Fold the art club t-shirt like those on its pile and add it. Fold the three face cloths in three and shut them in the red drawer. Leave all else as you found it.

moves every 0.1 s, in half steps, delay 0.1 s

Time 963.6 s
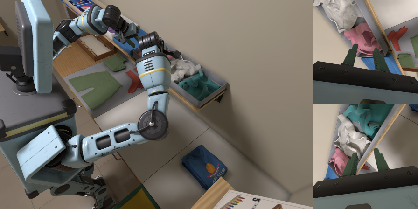C550 R517635420540582541500545411040e499625328 L478634468549581532413543523040e384622476

R539488528493474484500 L549490511513522501500
R536490526495476485500 L545492511512518503500
R530492523496480488500 L540492510511516502500
R526494518495484490500 L535494507509514501500
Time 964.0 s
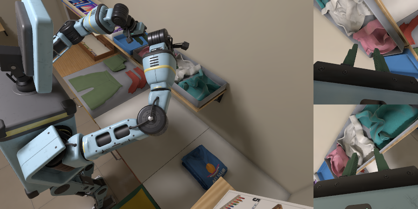C550 R525633426541579545522539411040e498625332 L488633471552579532417538541040e391621471

R522494518496486491500 L529496506509512501500
R516496517498488492500 L522500506506508501500
R509498508 L511500505503504499500
hold
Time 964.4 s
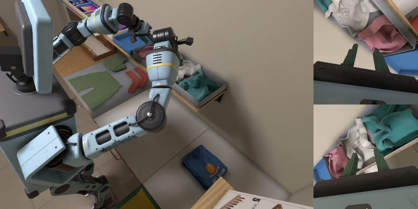C550 R529632430541578547533535412040e497624336 L494632472553578532420535549040e395620467

R500498500500500500500
hold
hold
hold
B507495500
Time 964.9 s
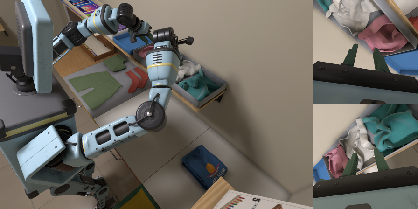C550 R530632430541578547533535412040e496624336 L494632472554578532420535549040e395621467

B518487500
B528479501
L516508500501500503500 B532475501
B531476501
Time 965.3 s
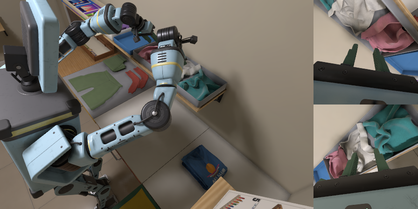C550 R536631430542578547533535412040e505624337 L501631473554578532420535549040e403621468

L498496499 B523482501
B511492501
hold
hold
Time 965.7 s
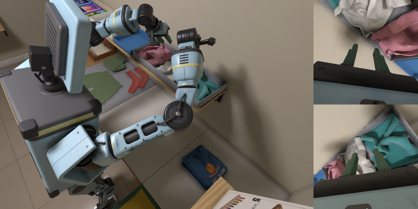C550 R552632431541578547533535412040e517624338 L516632474553578532420534549040e416620468

hold
hold
hold
hold
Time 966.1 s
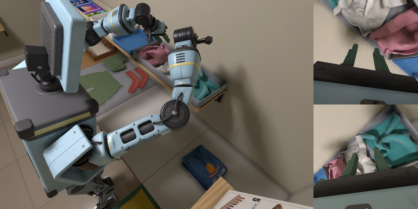C550 R549632431541578547534535412040e517624338 L514632474553578532420534549040e415620468

hold
hold
hold
R507510511499496497500 L509512505504504500500
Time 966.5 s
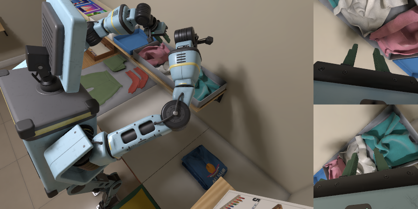C550 R549632431541578547534535412040e517624338 L514632474553578532420534549040e415620468

R510520522498492492500 L517524510507508500500
R512532533496488488500 L525534517510512499500
R515536537497486486494 L527538521514514499496
R514538542498486485500 L528540519516516500500
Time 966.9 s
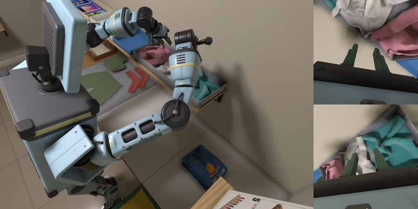C550 R551635435542577548540531414040e517626340 L517636476555576533423532555040e416623468

R514538542496486483500 L529538518514516499496
R516538543496486483500 L530538521514516499500
R518538544497486486500 L530540523514516499500
R519538542497486486500 L530538521514516499500
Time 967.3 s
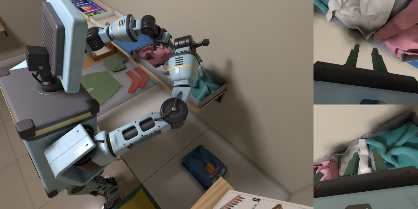C550 R555644444546573550552524418034e516630346 L524645480559573535430525567032e418629469

R515536540496486483500 L530538521514516499500
R512530533497488486500 L526532516512514500500
R512522526499490490500 L519526511510510499500
R508512514499494494500 L509512505506506499500
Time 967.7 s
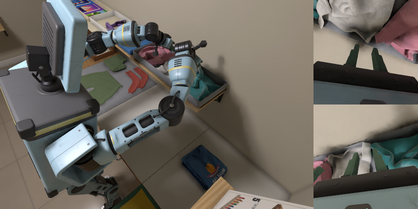C550 R559652454548569553563515424034e514635353 L531653484563569535439517577032e421634468

L502504501
L500498500
hold
R500502500 L502502501500500500503
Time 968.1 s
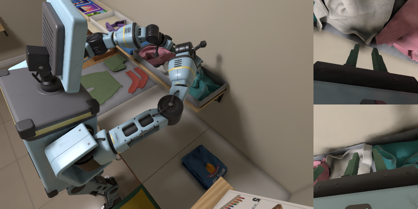C550 R559653455548569554565513425034e514635353 L531654485564568535441516579032e421635468

R502508504 L505506503
R504514509 L509512505500500500497
R506518513 L512518507
R508520514 L515522509
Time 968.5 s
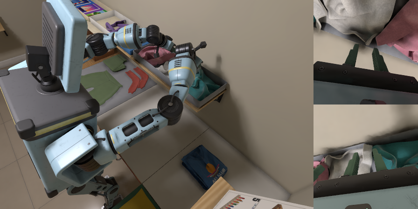C550 R560655456548569554565513425034e513637355 L533656486564568535441516579030e422636467

R511522513 L517522510
R512524512503500499500 L517524510
R512524512 L515526509
R513522513500500500500 L515526509
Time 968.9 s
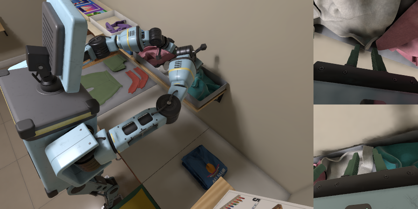C550 R562660459548568555565514425034e512639358 L536661488564568534441516579030e425639464

R512520512 L514522508
R508516510 L510518506
R505508503
hold
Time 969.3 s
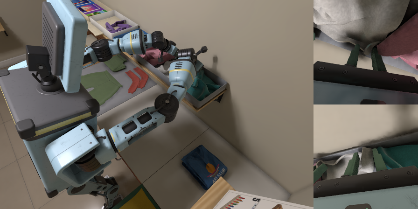C550 R564664461548569554565514425034e510641360 L538666490564568535441516579030e427641461

hold
R500500500 L500500500
hold
R502502501500500500488 L502502501498498499490
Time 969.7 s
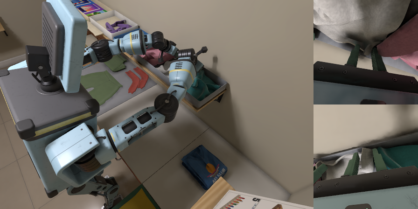C550 R564664461548569554565514425034e510641360 L539666490564568535441516579030e427641461

R499500502 L500500500
L500500500500500500500
R499498502
hold
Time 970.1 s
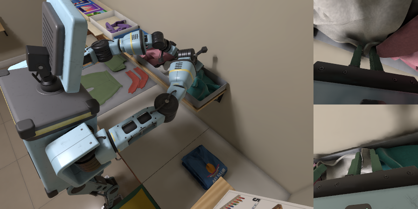C550 R564664461548569554565514425022e510641361 L539666490564568535440516578020e428641461

hold
R500500500500500500490 L500500500500500500490
hold
R499500502
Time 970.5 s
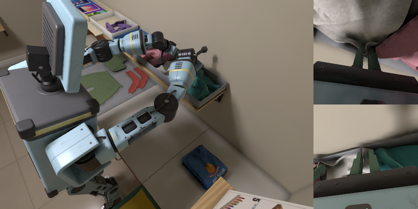C550 R564664461548569554565514425012e510641361 L539666490564568535440516578010e428641461

R499500502500500500497
hold
hold
R500500500500500500495 L500500500500500500495
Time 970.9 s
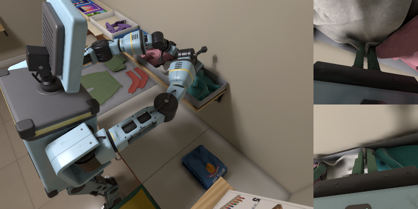C550 R564664462548569554565514425009e510641361 L539666490564568535440516578010e428641461

L500500500500500500495
L500500500500500500495
hold
hold
R500500500500500500490
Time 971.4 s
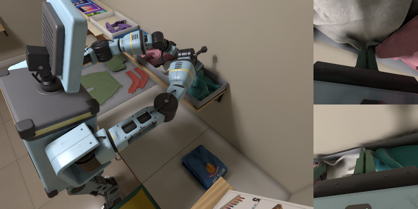C550 R564664462548569554565514425003e510641361 L539666490564568535440516578003e428641461

hold
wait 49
R497490498 L497488498
R494480494 L496476495502502501500
R490468489500498500500 L493464493503502502500
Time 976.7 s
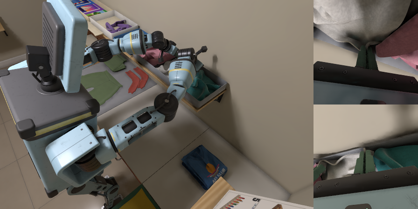C550 R564662461548569554565514425003e510640360 L538663489564568535441516579003e427640461

R489464487498496499500 L487460490503502502500
R486454480498494496500e510472476 L483450490505502503500
R481448477497492498500e512468470 L480444487505504503500
R476446474495490497500 L476444485504508505500e481462512
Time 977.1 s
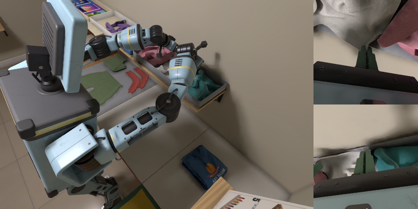C550 R561654458548568555567512427003e511636357 L536654487564568536442513580003e426636462

R475450473495488497500 L471446487506512506500
R475444473494486494500 L467442489506514506500
R474450470493486496500 L464448490506514506500
R472454469493486496500 L462450489506514506500
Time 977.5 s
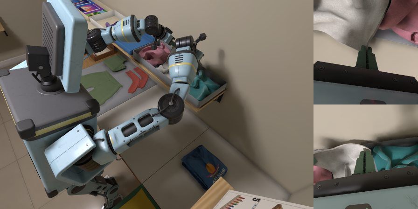C550 R556642452545569557574506433003e514630351 L529642484564569533449507585003e421628466

R472456466493486496500 L461448488506514506500
R470454468493488496500 L459450482506514506500
R470454468493488496500 L460452480507512504500
R470454468494486494500 L459456479507512504500
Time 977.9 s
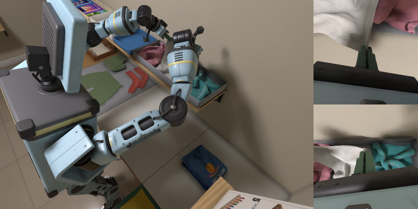C550 R549632445542570557580501440003e515626344 L520632481565570530457501590003e414623470

R469458467496486495500 L457454478507514504500
R467458466496488495500 L457458478506514506500
R465458465493488496500 L456460476506512506500
R464460464493488496500e498474473 L455462475505512503500e468476511
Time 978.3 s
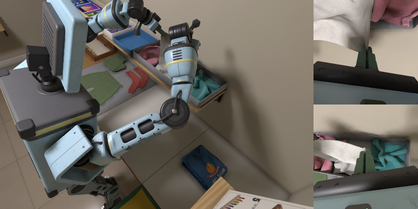C550 R541622436539571559586495449003e516621337 L510621476565571527467494594003e407618474

R464462464494488494500e498478468 L453464473505512503500
R464464464494486494500e498478473 L453466473506512506500
R465470465493488496500 L454470472506512506500
R462470463495488497500 L452470471505512503500
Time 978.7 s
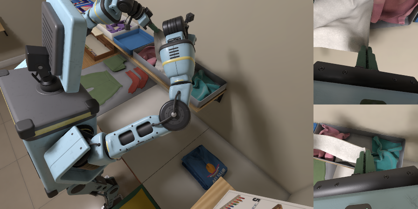C550 R534615429537572559590490457003e516617332 L501614470565572524475490596003e401614475

R460472462495488497500 L451472470505512503500
R464474464496490495500 L456474473504512505500
R469480470496492495500 L465478474504510505500
R478486475497492498500 L473484479502506504500
